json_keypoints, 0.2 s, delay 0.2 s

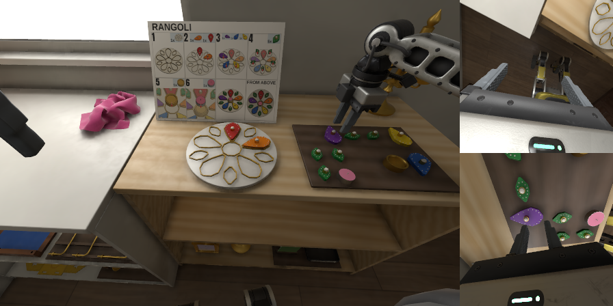R 472 -396 73, 0 0 -100, -99 13 0, 32. L 282 219 264, 0 0 -100, 0 -100 0, 110. Base. Head -10 46. Camera 119 -14 384, 68 -12 -72, -17 -98 0
{"right": {"points": [472.5, -396.1, 192.7, 498.1, -399.2, 72.7, 446.1, -392.6, 72.8]}, "left": {"points": [282.0, 219.3, 383.8, 282.2, 154.2, 263.9, 281.9, 284.2, 263.7]}, "base": [0.0, 0.0, 0.000], "head": [-0.174, 0.804]}

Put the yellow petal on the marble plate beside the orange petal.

{"right": {"points": [458.2, -524.4, 187.1, 481.8, -513.8, 67.0, 434.1, -535.6, 67.1]}, "left": {"points": [281.9, 219.2, 383.5, 282.1, 154.2, 263.6, 281.9, 284.2, 263.5]}, "base": [-0.2, 0.0, 0.000], "head": [-0.171, 0.803]}
